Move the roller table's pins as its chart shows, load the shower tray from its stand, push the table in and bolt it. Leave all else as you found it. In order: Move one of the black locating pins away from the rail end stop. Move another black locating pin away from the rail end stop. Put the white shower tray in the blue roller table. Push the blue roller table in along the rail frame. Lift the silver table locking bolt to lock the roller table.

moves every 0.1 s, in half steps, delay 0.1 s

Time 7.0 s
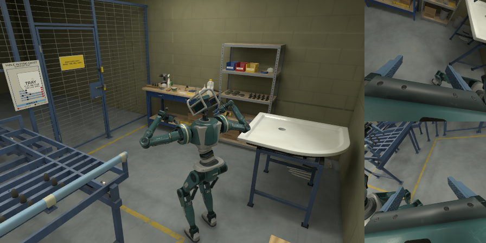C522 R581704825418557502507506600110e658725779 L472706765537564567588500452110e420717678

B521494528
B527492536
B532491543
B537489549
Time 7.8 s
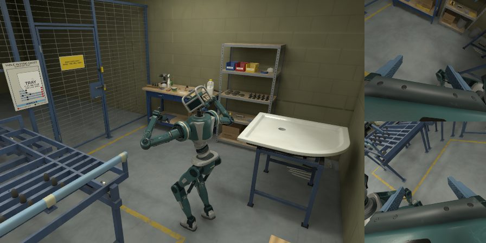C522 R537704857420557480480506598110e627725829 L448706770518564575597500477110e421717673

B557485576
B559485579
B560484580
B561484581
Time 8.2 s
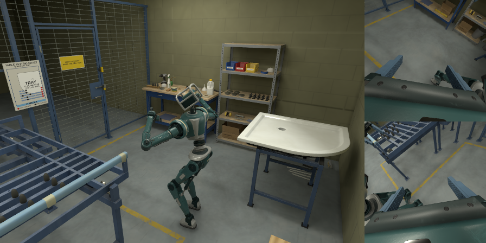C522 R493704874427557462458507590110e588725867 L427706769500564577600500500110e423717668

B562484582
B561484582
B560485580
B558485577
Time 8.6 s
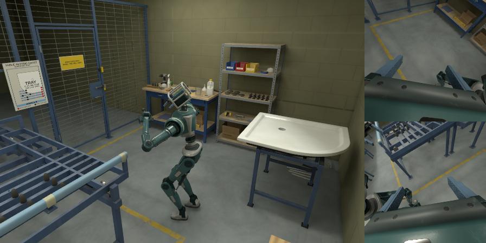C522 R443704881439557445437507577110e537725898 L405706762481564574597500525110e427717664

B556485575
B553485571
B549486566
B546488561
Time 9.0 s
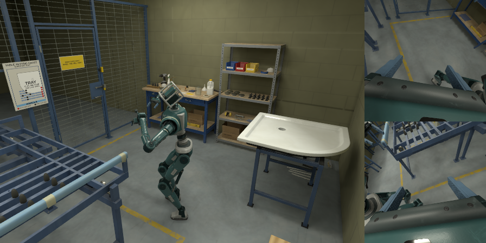C522 R399704876453557433421507561110e485725914 L387706752465564568589500546110e431717660

B541489555
B536489548
B530490541
B525492534
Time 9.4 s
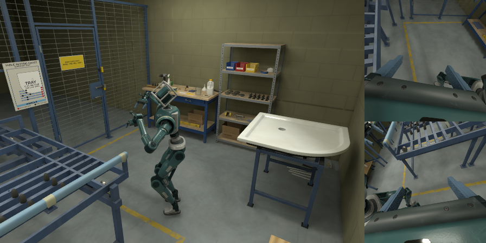C522 R370704867463557427413507549110e444725917 L377706743456564563581499558110e434717659

B519494526
B513496518
B507498509
B503498505
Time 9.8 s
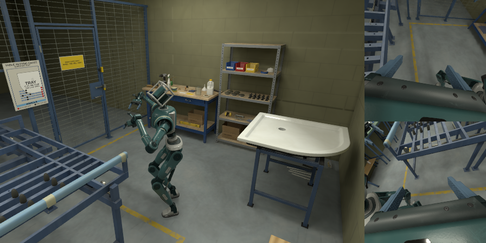C522 R354704860469557424409507541110e424725917 L372706737450564558576499565110e436717658

B503496509
B507491518
B513486529
B518482539
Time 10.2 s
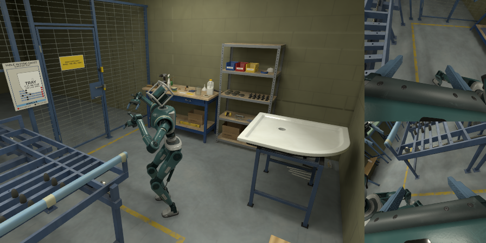C522 R351704859471557423408506539110e418725917 L372706736449564557574500567110e438717659

B521479548
B524475555
B528472562
B531469568
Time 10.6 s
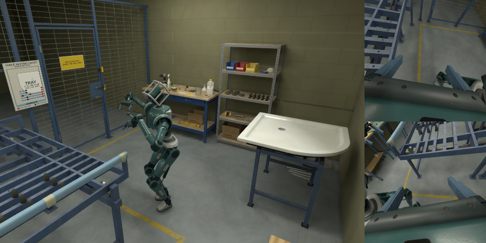C522 R329704849484557419403506523110e390725917 L370706731440564548562500578110e445717665

B532468573
B533467576
B535466578
B535465579
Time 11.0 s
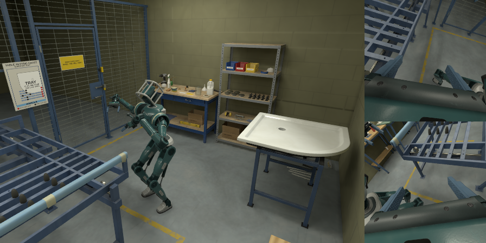C522 R305704832500557418400506504110e347725910 L368706725432564535546500589110e456717675

B535466578
B534467576
B533468573
B530469569
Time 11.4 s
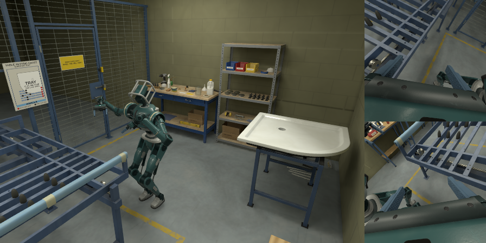C522 R278704802522557421403507477110e303725892 L367706715425564516521500598110e465717689

B528472563
B525475557
B521478549
B517482540
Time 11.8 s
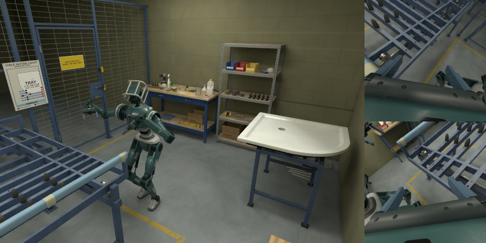C522 R264704777537557426409507460110e271725869 L368706709423564502502500600110e469717702

B513486531
B509490521
B504495511
hold
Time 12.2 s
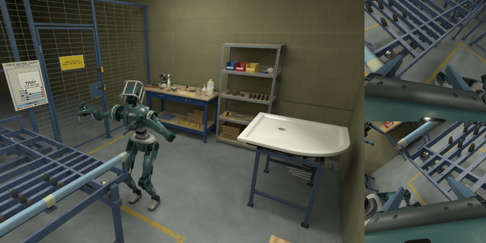C522 R260704766542557429412507453110e257725855 L369706706423564496494500600110e470717709

hold
hold
hold
hold
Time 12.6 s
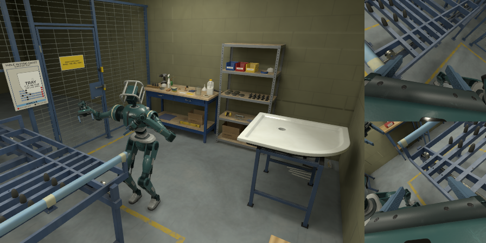C522 R260704766543557429412506452110e257725855 L369706706423564495494500600110e471717709

L500500498500498500500
L498502490500494498500
L496504480500488496500e506484498
L496504468500480496500e506474498
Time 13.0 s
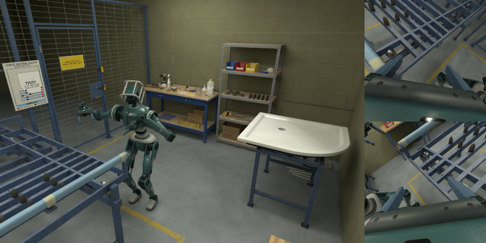C522 R260704766543557429412506452110e256725855 L369706705424565493490500600110e470716709

L500504460500472496500e510470500
L503506450498468498500e510464504
L505504440498462498500e516464504
L511502434496458500500e514460506
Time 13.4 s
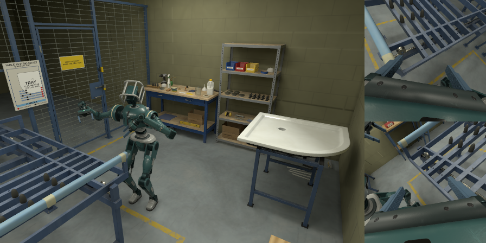C522 R260704766543557429412506452110e256725855 L369707696429567479473501596110e472710709

L519500428494456502500e518462510
L527498426494456504500e518464512
Re500500502 L531494428494458508500e518468516
L535490432494458510500e518472518
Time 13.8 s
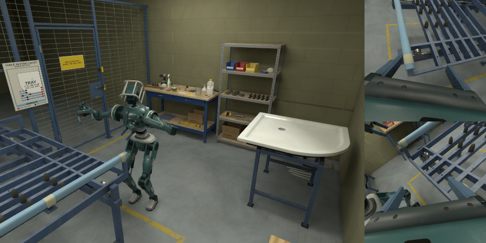C522 R260704766543557429412506452110e256725855 L374707679440564452440503580110e475702711

L539490438492462510500e518478518
L539490444492468510500e520480520
L534490452494472510500e516484516
L528492464494478510500e510492512
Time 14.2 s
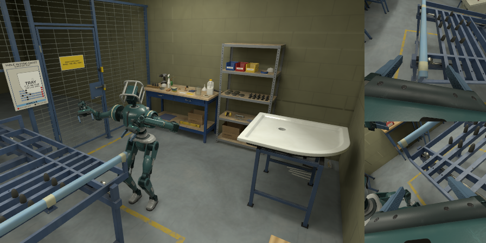C522 R260704766543557429412506452110e256725855 L382705666451557434421502561110e479696715

L522494476496484506500e510494510
L514496486498490504500
hold
hold
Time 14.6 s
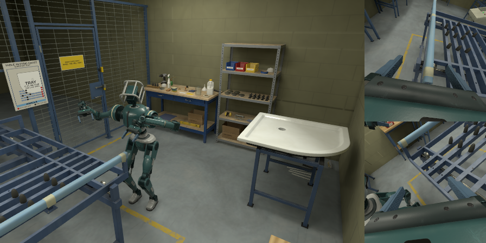C522 R260704766543557429412506452110e256724855 L386704661456553428414500552110e481695717

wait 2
R500500498
R500502494
R502502492502502498500e496504492
R502504488504504498500e494506486
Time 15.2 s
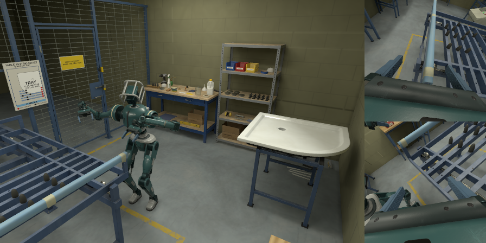C522 R260705765543557430412507452110e256724855 L386704661456553428415500552110e481695717

R502504482504504498500e494506488
R502506478504506498500e492500486
R504506476504506498500e492502484
R506506472504506498500e490500478
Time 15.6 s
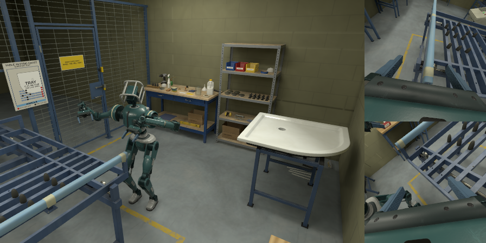C522 R261706761541558430411510456110e255725852 L386704661456553428415500552110e481695717

R506506468506508498500e490502480
R506508466506510498500e488498476
R508506464506510500500e488498476
R508506462506510500500e486494470
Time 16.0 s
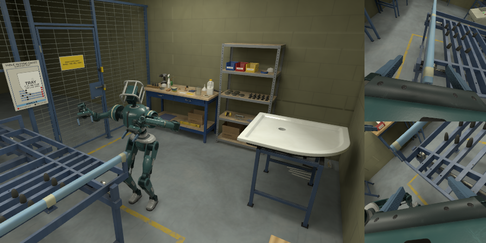C522 R262707754538561430408513462110e252725847 L386704661456553428415500552110e481695717

R508504460506512500500e486492472
R510504460504514500500e488490472
R510502460504514502500e488488472
R510502460504514502500e488488470
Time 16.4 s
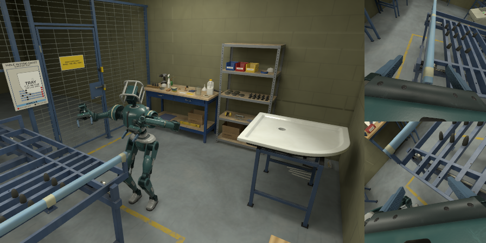C522 R265708745531564430405514471110e250722841 L386704661456553428415500552110e481695717

R508500460504516504500e486482472
R508498462502518504500e488478474
R506496464502518504500e488476476
R504496466500518506500e490474478
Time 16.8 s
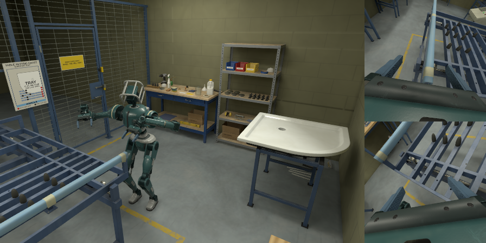C522 R267708736520567429402512483110e247718834 L386704661456553428415500552110e481695717

R502496468498518506500e492474482
R502494470498518506500e492468484
R498492474498518506500e492468488
R496490476496518506500e494470488
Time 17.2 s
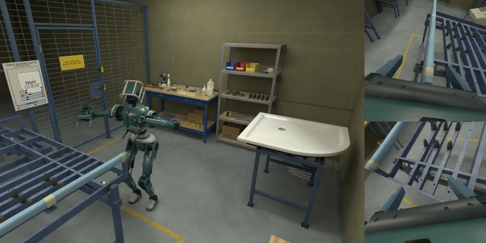C522 R267707729507567426400507497110e245712830 L386704661456553428415500552110e481695717

R494492478494518506500e496472492
R494490482492518506500e498470496
R492490484492518506500e498468498
R492488486492516506500e498470498
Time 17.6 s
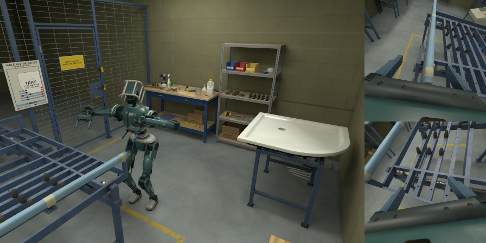C522 R266705724494564423401503510110e244706828 L386704661456553428415500552110e481695717

R490490488492514504500e498476500
R490490490492514504500e498478502
R490488494492514504500e500478504 Le500496502
R490488496492512502500e502480506
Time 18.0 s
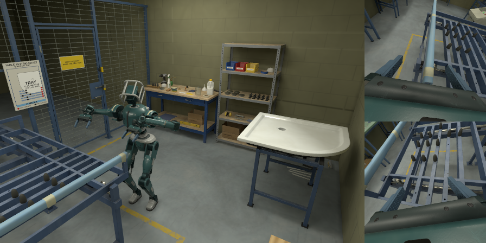C522 R264702722483559421402500521110e243700828 L386704661456553428415500552110e481695717

R490490496492512502500e502482504
R490492496492510502500e502484506
R492492498492508502500e502488506
R492492498494506502500e502490502
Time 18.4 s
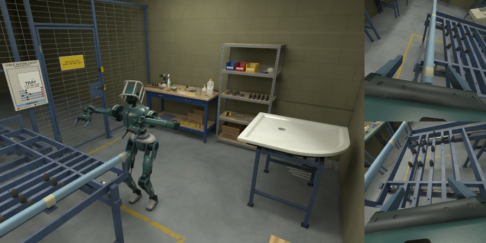C522 R262700721475554419404500529110e244696829 L386704661456553428415500552110e481694717

R494494498496506502500e500490504
R494496500496504500500
R496496500496504500500
hold
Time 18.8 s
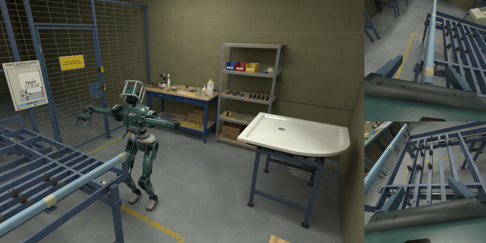C522 R261699721472551419406500533110e244694830 L386704661456553428415500552110e481694717

hold
hold
B503501502
B511501510
B522502521
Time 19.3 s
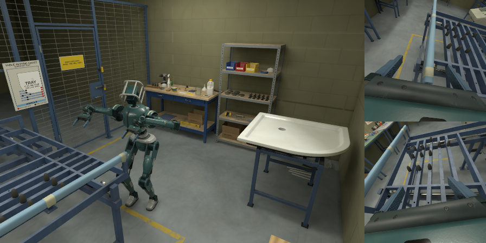C522 R261699721471550418406500534110e244694829 L386704661456553428415500552110e481694717

B534503531
B545505540
B553506547
B559507553
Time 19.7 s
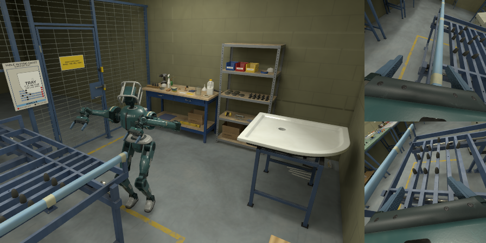C522 R264699698478550416403500525110e238694804 L394704650463553424410500544110e484694714

R500500498 B562508557
B564508559
B563508558
B561508555
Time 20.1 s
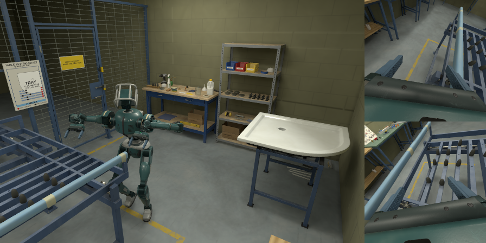C522 R276699653493550414400500508110e232694754 L413704628476553419404500528110e491694707

B555507550
B548506544
B539504536
B528503526
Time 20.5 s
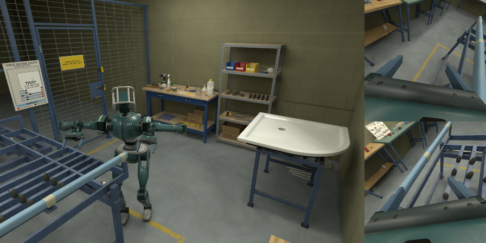C522 R294699615506550414400500493110e235694709 L433704612489553416401500513110e497694702

B516501515
hold
hold
hold
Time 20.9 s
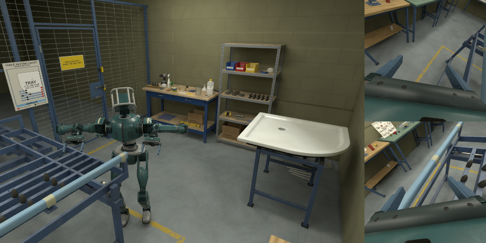C522 R301699603511550414401500488110e237694693 L440704607493553416400500508110e500694701

hold
hold
hold
hold
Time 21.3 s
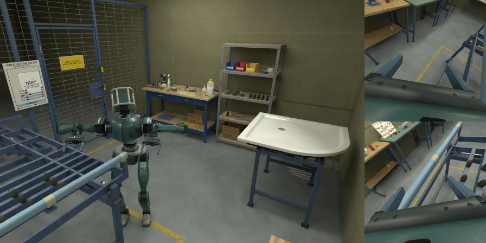C522 R301699604511550414401500488110e237694694 L440704608493553416400500508110e500694701

R490508496500504500500
R478520492502508500493
R458540486504516498500
R440556479504522498493
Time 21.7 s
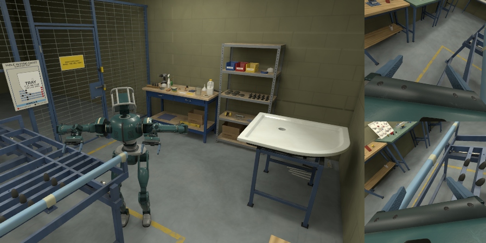C522 R298702603507551414400500492103e237695694 L440704608493553416400500508110e500694701

R428566473506526498500
R424570473506528498494
R422572473506530498500
R422572473506530498495
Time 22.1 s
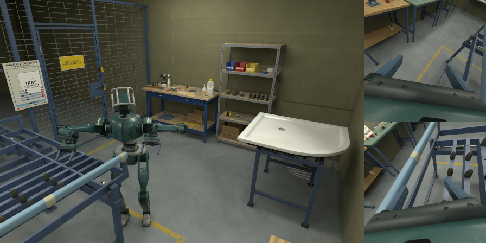C522 R284714598493554416400502509092e236698697 L440704608493553416400500508110e500694701

R422572473506530498500
R422572475506530500494
R422572475506530500500
R424572475506530498495
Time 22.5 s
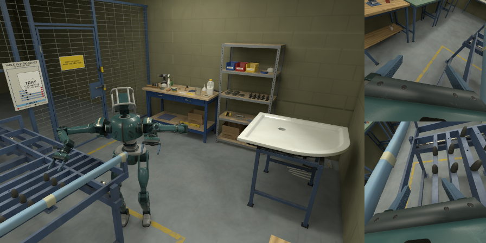C522 R265733591473558423406502534081e236701696 L440704608493553416400500508110e500694701

R424572475506530498500e508508474
R424570475506530498494
R424564475506526498500
R426560475506522498500
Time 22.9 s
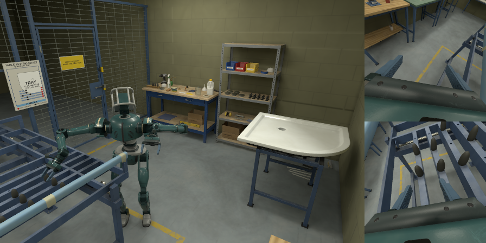C522 R248748586458562434416501554070e238704691 L440704608493553416400500508110e500694701

R428546475504516498500
R432534475502510500500
R436522475
R442516475
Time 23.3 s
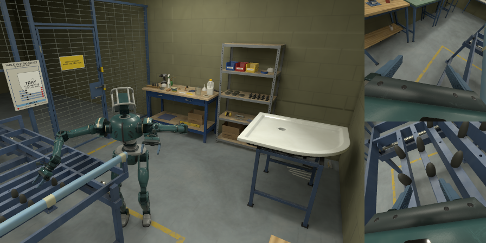C522 R234757581452564440422500563070e241707685 L440704608493553416400500508110e500694701

R458510482
R474504490
R488500496
hold
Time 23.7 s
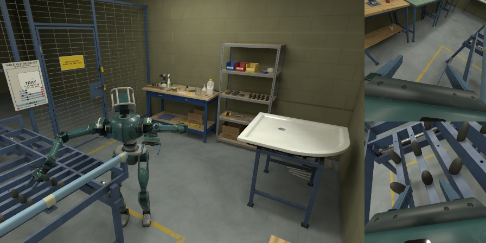C522 R224760577452564441422500563070e242708683 L440704608493553416400500508110e500694701

hold
R500500500
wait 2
R494510494
R488522488500500500495
R482540480e514508476
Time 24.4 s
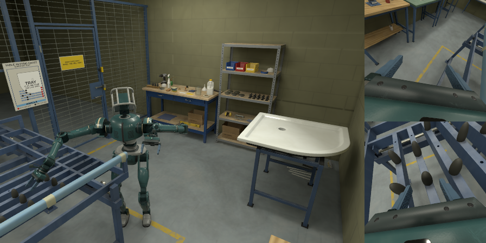C522 R223761577452564441422500563070e242708683 L440704608493553415400500508110e500694701

R474550474500500500494
R472550468
R474548470498500500493
R478540474
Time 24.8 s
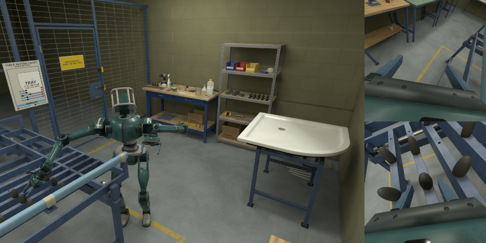C522 R218771571452564441422500563062e247712676 L440704608493553416400500508110e500694701

R480530478
R484520484
R490512490
R496506494
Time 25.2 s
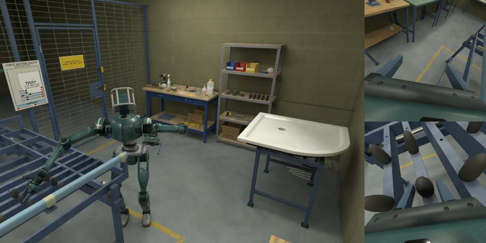C522 R214778566452564440422500563055e253717669 L440704608493553416400500508110e500694701

R500502496500502500497
R500500500
R498498500500500500460
R498498500500500500460
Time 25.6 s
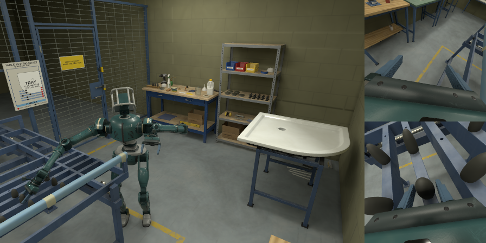C522 R214779565451564441423500563052e254717668 L440704608493553416400500508110e500694701

R500500500500500500460
R500500500500500500490
R500500500500500500490
R500500500500500500490
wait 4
R500492500
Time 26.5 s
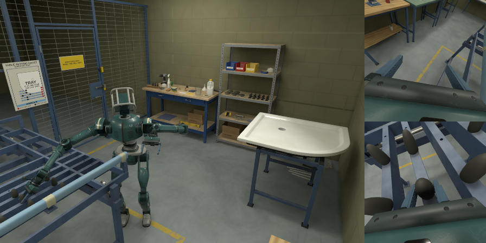C522 R213779565451564440423500563040e254717668 L440704608493553416400500508110e500694701

R500482500
R500464500
R502448500
R502438502
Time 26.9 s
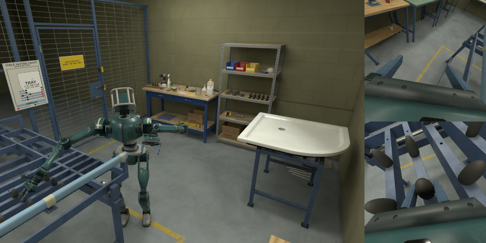C522 R213775565451564441423500563040e253715669 L440704608493553416400500508110e500694701

R504436506
R514434514
R526436524
R538444538500496500500
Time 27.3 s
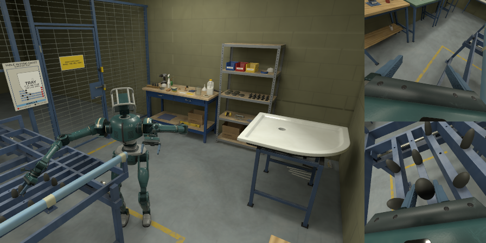C522 R215761567451564440423500563040e248709673 L440704608493553416400500508110e500694701

R548454548500490498500
R551470551500482500500
R555484551502474500500e469482566
R556496549502468500500
